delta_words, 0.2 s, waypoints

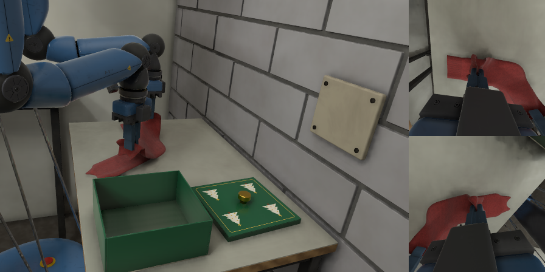R -151 366 781, 0 100 0, -51 0 -86, 4. L -144 366 1024, 0 100 0, 45 0 -89, 4. Base. Camera 437, 4 38 92, 99 -12 0

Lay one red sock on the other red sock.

R left 10 down 13 away 1 tipaway 0 close 3 L left 10 down 13 tipaway 0 close 4
